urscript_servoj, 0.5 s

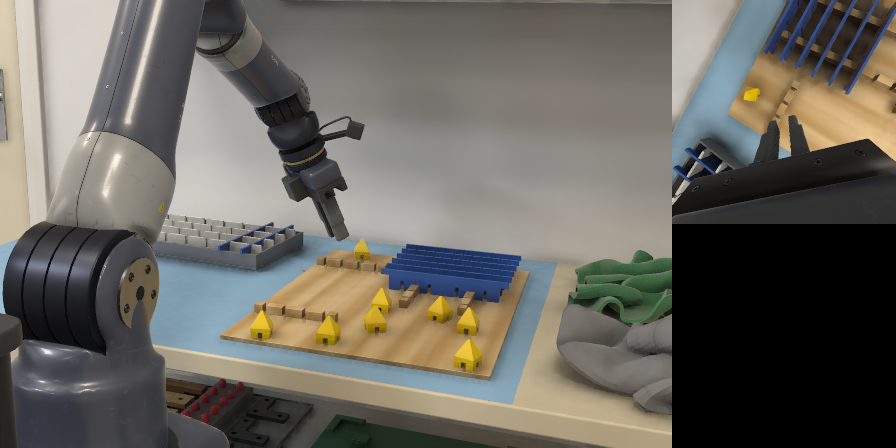R joints -1 36 80 -24 48 59, 608 -59 872, 30 -30 -91, -71 -71 0, 16. Torso joints 382. Base. Camera -534 -448 1171, 92 31 -23, 33 -94 2
servoj([-0.0126, 0.6314, 1.3917, -0.4116, 0.8449, 1.0328])
rq_move(218)
set_torso([0.382])
set_base([0.000, 0.000, 0.0000])

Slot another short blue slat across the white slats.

servoj([0.1031, 0.6408, 1.3761, -0.4633, 0.9355, 1.2424])
set_base([0.000, 0.000, -0.0001])
